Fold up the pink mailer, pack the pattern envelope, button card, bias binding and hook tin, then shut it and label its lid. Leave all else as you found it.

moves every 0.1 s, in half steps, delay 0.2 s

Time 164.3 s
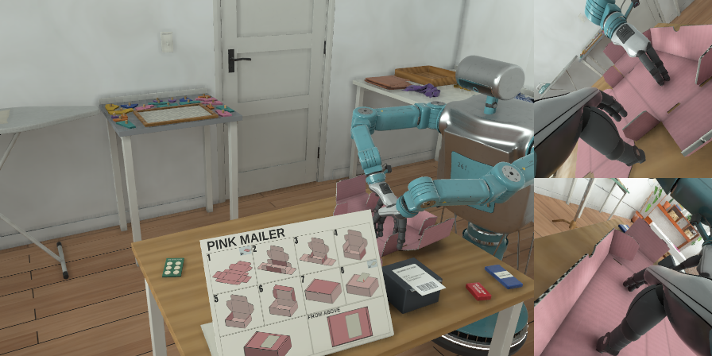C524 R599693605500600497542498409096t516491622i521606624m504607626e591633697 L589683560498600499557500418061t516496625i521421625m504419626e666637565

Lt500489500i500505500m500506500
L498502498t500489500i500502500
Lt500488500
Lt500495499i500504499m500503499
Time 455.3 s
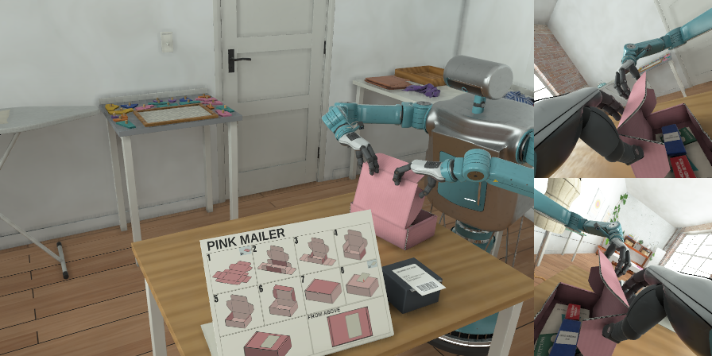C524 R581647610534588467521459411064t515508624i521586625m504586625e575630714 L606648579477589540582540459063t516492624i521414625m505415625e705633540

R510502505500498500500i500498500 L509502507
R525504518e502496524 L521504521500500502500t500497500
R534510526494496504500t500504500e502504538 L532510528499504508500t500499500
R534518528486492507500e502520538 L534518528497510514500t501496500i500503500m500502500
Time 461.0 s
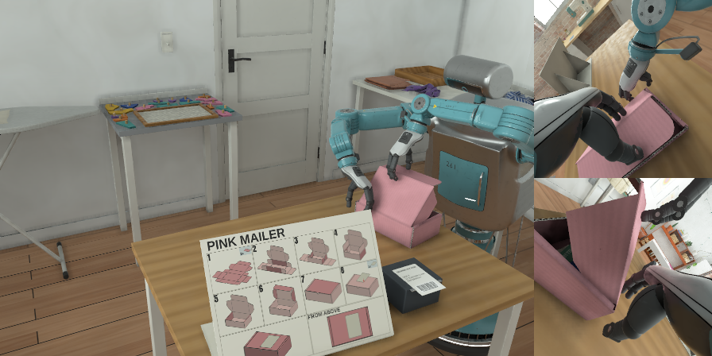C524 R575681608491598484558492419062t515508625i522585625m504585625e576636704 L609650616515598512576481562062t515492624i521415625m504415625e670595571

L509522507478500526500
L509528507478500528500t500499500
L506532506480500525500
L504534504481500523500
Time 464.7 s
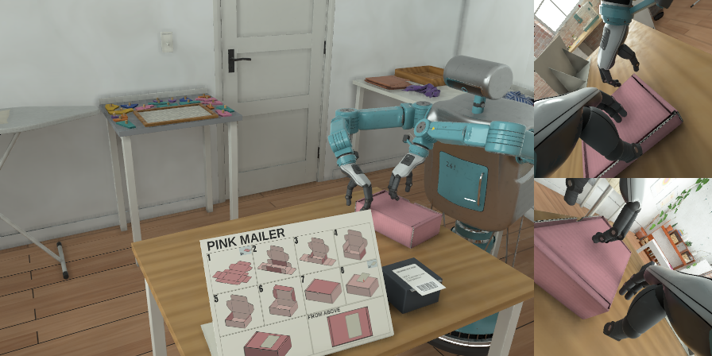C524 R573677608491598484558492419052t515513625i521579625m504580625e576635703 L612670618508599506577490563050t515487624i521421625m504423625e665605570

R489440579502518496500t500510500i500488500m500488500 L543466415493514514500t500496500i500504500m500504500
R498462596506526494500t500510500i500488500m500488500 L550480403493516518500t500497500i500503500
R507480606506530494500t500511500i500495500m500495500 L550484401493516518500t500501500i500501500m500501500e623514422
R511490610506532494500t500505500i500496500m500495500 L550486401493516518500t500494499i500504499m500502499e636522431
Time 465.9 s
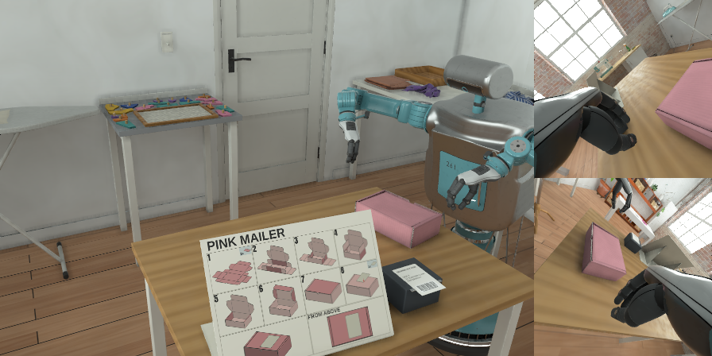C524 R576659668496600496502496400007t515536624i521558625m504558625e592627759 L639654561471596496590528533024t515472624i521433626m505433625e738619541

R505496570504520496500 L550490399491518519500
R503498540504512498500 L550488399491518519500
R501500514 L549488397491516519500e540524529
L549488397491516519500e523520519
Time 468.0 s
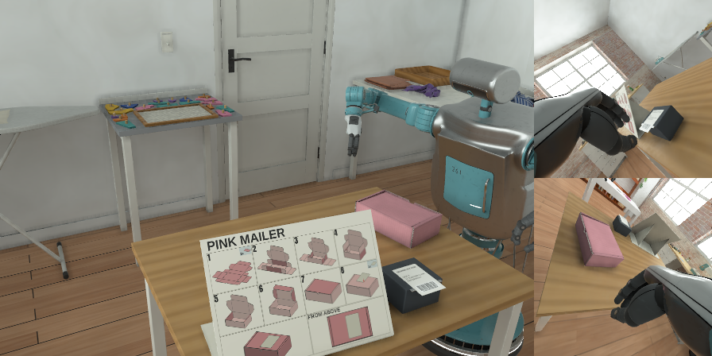C524 R581658678500600500477500403008t515535625i521558625m504559625e615629765 L652647498442581503581558496026t515473624i521433626m505432625e759633534

B530555464
B529553465
B526549468
B523543472
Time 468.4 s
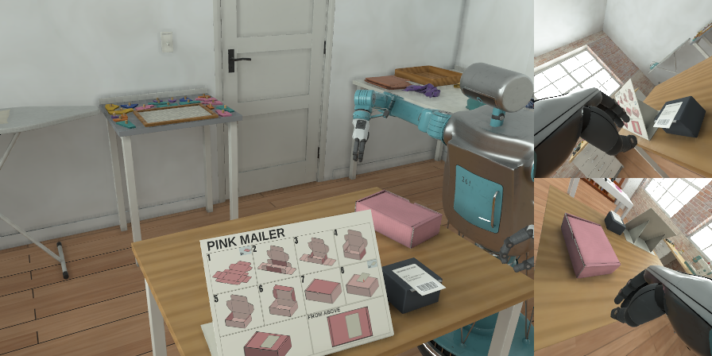C524 R584658664500600500466500406008t515535625i521558625m504559625e628629747 L635647477442581509580558487026t515473624i521433626m505432625e746633503

B519535477
B514526483
B508516490
hold
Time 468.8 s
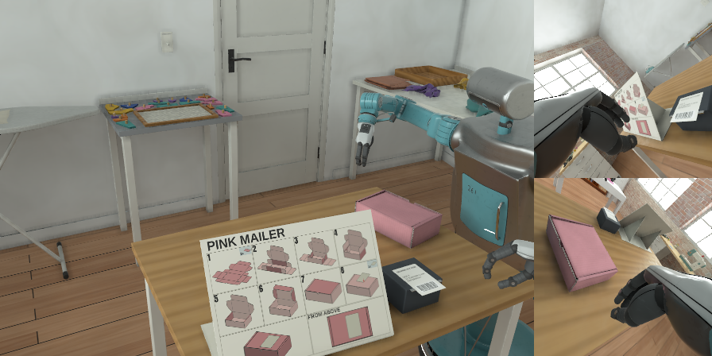C524 R586658654500600500459500409008t515535625i521558625m504559625e636629732 L621647464443581514579558481026t515473624i521433626m505432625e733633478

hold
hold
hold
hold
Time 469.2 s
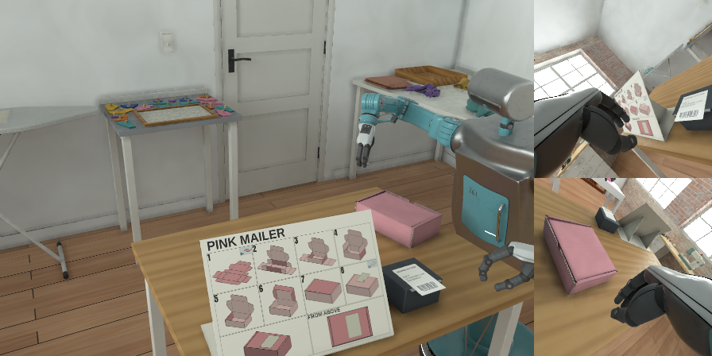C524 R586658653500600500458500409008t515535625i521558625m504559625e638629729 L619647462443581514579558480026t515473624i521433626m505432625e730633473

hold
L498500502500502500500
L493508509500514498500
L487514519498526498500
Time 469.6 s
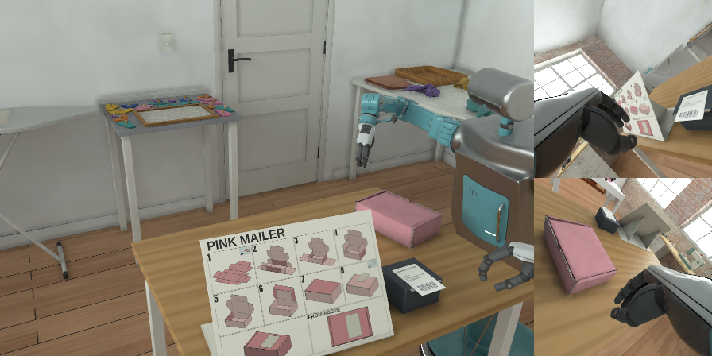C524 R586658653500600500458500409008t515535625i521558625m504559625e638629729 L619647462443581514579558480026t515473624i521433626m505432625e730633473

L483514523498532498500
L483514523498534498500
L481514523498534498500
L481516523500534498500
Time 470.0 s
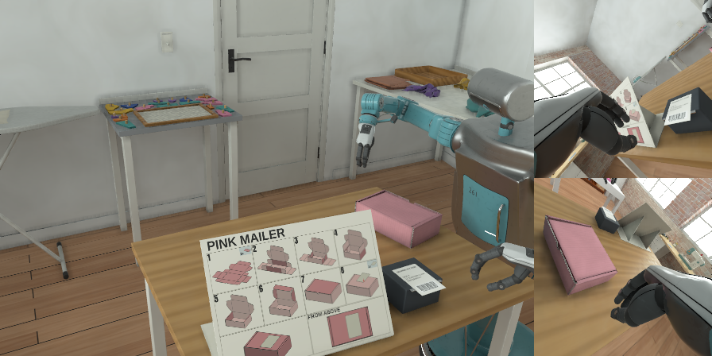C524 R586658653500600500458500409008t515535625i521558625m504559625e638629729 L617650466448582524574557465026t515473624i521433626m505432625e724631472

L481516523500534498500
L484514525498534498500
L484514525498534498500
L481516523498534498500
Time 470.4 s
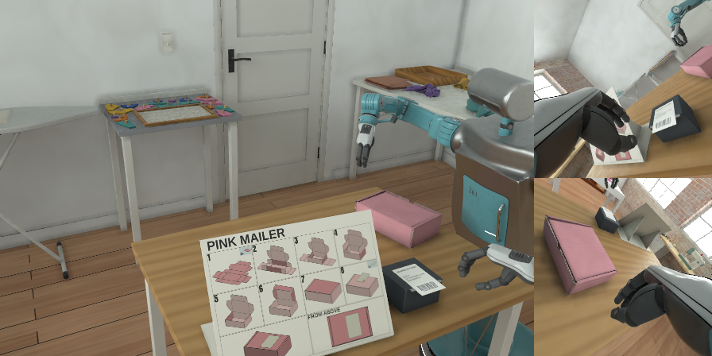C524 R586658653500600500458500409008t515535625i521558625m504559625e638629729 L613653472457583535563556447026t515473624i521433626m505432625e713626469

L481518523498532496500
L482516525498532496500
L482514525498534498500e428518509
L483514523498532498500e431522511
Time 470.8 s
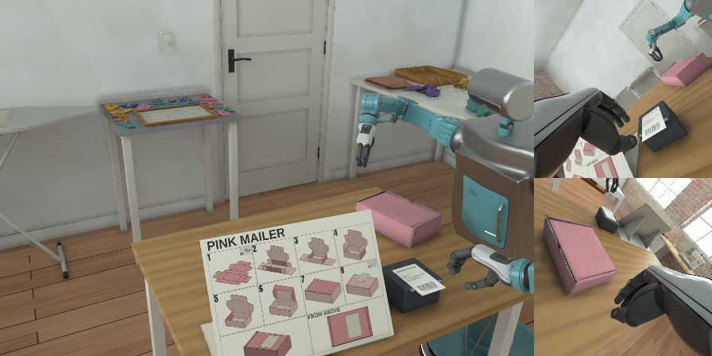C524 R586658653500600500458500409008t515535625i521558625m504559625e638629729 L610656477468584543549554432026t515473624i521433626m505432625e699626469

L489510515500520498500
hold
hold
L500500500
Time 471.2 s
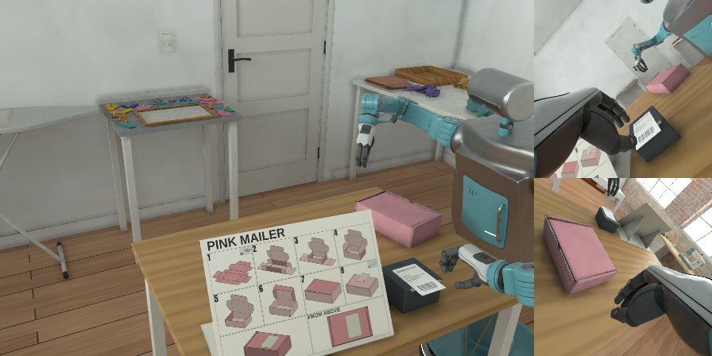C524 R586658653500600500458500409008t515535625i521558625m504559625e638629729 L607659482477585548536553423026t515473624i521433626m505432625e686629471

L500504500502500502500
L498520500514500507500
L498538500527500512500
L496548500533500516500
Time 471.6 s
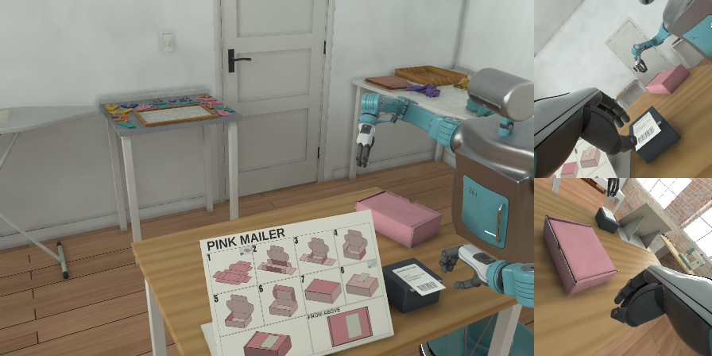C524 R586658653500600500458500409008t515535625i521558625m504559625e638629729 L607659482476584549536555424026t515473624i521433626m505432625e686630471

L496552504535500516500
L491558519531500516500
L484562535527500512500
L479546543516500507500e489558521
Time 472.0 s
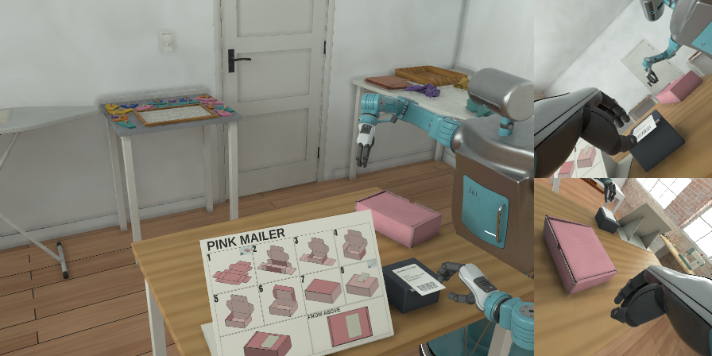C524 R586658653500600500458500409008t515535625i521558625m504559625e638629729 L606669483468566568529575440026t515473624i521433626m505432625e682644473

L479524543506500504500e499538514
L488508527
hold
hold
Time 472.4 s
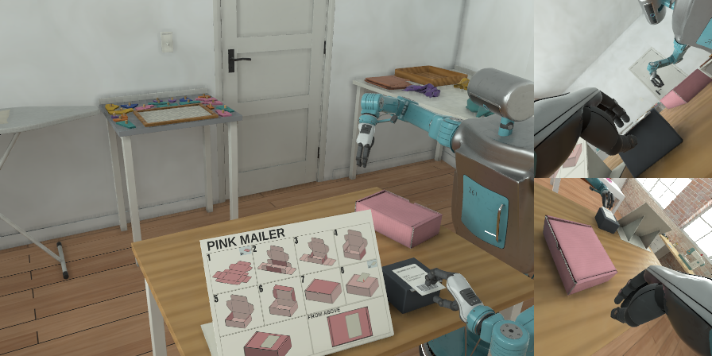C524 R586658653500600500458500409008t515535625i521558625m504559625e638629729 L602676492465557574524582448026t515473624i521433626m505432625e680656478

hold
Lt500498500i500504500m500502500
Lt500496500i500506500m500504500
Lm500504500
Lt500496500i500506499m500505500
Lt500497500i500506499m500505500
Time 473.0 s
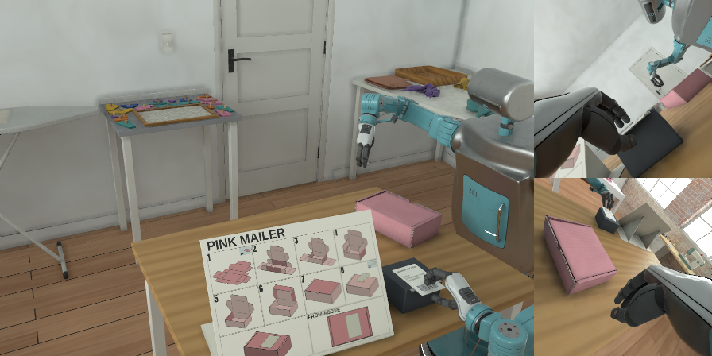C524 R586658653500600500458500409008t515535625i521558625m504559625e638629729 L602677492465558574525582448022t515472624i521436626m505434625e680657478

Lt500497500i500505500m500505500
Lt500497500i500504500m500505500
Lt500496500i500504500m500505500
Lt500496500i500505500m500505500
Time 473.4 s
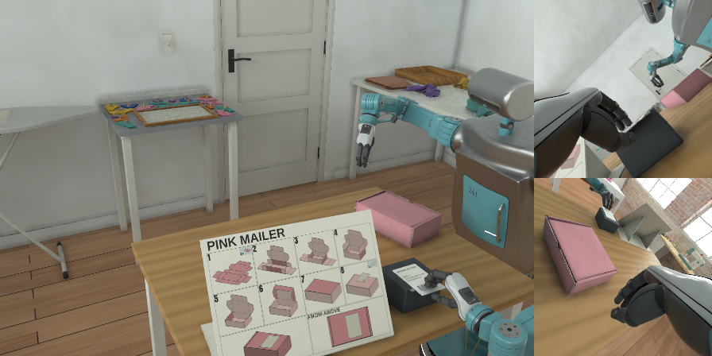C524 R586658653500600500458500409008t515535625i521558625m504559625e638629729 L602677492465558574525582448011t515468624i521443625m505440625e680657478

Lt500496500i500505500m500505500
Lt500496500i500499500m500505500
Lt500495500i500499499m500502500
L498502502t500498499i500503499
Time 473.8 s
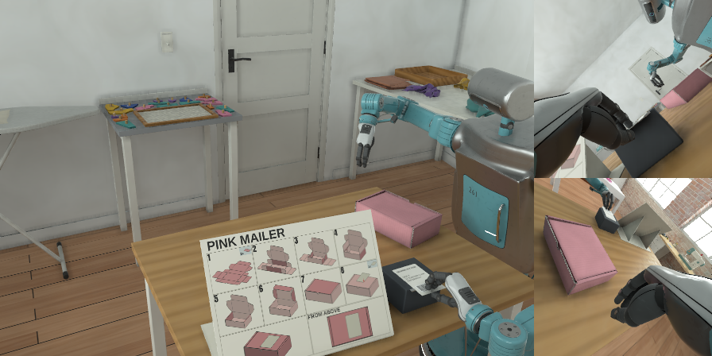C524 R586658653500600500458500409008t515535625i521558625m504559625e638629729 L602677492465558574525582448003t515464624i521447626m505446625e680657478

Lt501492497i500507498m500503498
hold
hold
Li499504499
